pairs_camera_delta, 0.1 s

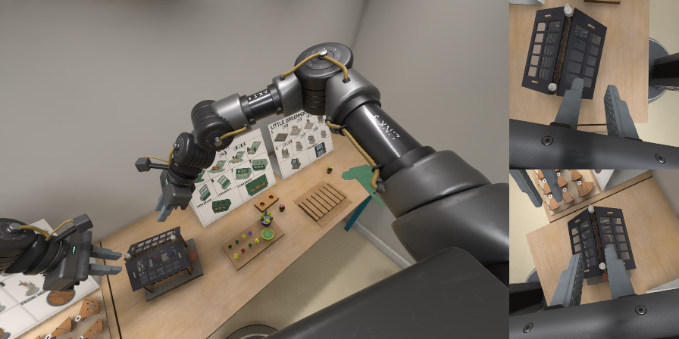R -249 113 527, -55 74 39, -43 -65 63, 26. L -341 229 482, 40 49 78, 43 65 -63, 26. Base. Head -20 46. Camera 799, 0 -70 -71

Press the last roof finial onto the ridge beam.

R: position x=+0 y=+0 z=+1 rotation rx=+0.1 ry=+0.0 rz=+0.0 | L: position x=+6 y=+0 z=-11 rotation rx=-0.3 ry=+0.2 rz=+0.0 | base forward=+0 left=+0 turn_left=+0.0
